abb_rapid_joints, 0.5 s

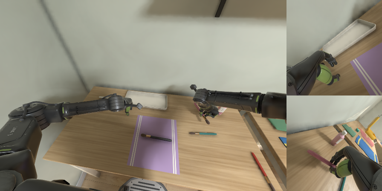R joints 90 34 -123 84 62 -80 132, 541 -306 859, 0 0 -100, 32 -95 0, 9, tips 14 32 125, 24 57 126, 6 57 125, -10 40 61, -21 40 55. L joints 59 46 -82 111 30 -71 74, 490 164 865, -1 0 -100, -100 -2 1, 31, tips 15 -24 125, 23 -70 125, 7 -70 125, -10 -40 66, -21 -39 59. Torso joints 461. Base. Camera 103 12 1431, 68 11 -72, 15 -99 0
T_ROB_R: MoveAbsJ [90.4,34.5,-122.6,84.3,61.9,-80.0,132.0], vmax, fine, tool0;
T_ROB_R: g_MoveTo 9.5;
T_ROB_R: Set_thumb [14.4,32.2,124.8];
T_ROB_R: Set_index [23.8,56.6,125.8];
T_ROB_R: Set_middle [5.7,56.9,125.3];
T_ROB_R: Set_ring [-9.8,40.0,61.1];
T_ROB_R: Set_little [-21.0,40.5,55.1];
T_ROB_L: MoveAbsJ [59.4,45.7,-82.2,110.6,30.1,-71.0,73.7], vmax, fine, tool0;
T_ROB_L: g_MoveTo 31.3;
T_ROB_L: Set_thumb [14.9,-23.5,124.6];
T_ROB_L: Set_index [23.4,-69.6,125.4];
T_ROB_L: Set_middle [6.7,-70.0,124.7];
T_ROB_L: Set_ring [-9.8,-39.8,65.8];
T_ROB_L: Set_little [-21.1,-38.6,59.2];
Set_torso [461.0];
Set_base [0.0,0.0,0.0];

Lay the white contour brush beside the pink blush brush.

T_ROB_R: MoveAbsJ [92.3,33.2,-123.7,101.0,53.3,-79.8,131.9], vmax, fine, tool0;
T_ROB_R: g_MoveTo 0.0;
T_ROB_R: Set_thumb [16.6,46.3,120.9];
T_ROB_R: Set_index [22.2,48.8,123.0];
T_ROB_R: Set_middle [5.4,51.3,122.4];
T_ROB_R: Set_ring [-9.8,40.9,57.4];
T_ROB_R: Set_little [-21.1,40.4,52.5];
T_ROB_L: MoveAbsJ [61.7,52.6,-79.7,94.6,42.1,-54.7,56.2], vmax, fine, tool0;
T_ROB_L: Set_thumb [14.8,-23.6,124.6];
T_ROB_L: Set_index [23.4,-69.6,125.5];
T_ROB_L: Set_middle [6.6,-69.6,124.9];
T_ROB_L: Set_ring [-9.9,-39.9,66.1];
T_ROB_L: Set_little [-20.7,-38.9,58.4];
Set_torso [459.2];
Set_base [0.1,0.2,0.0];
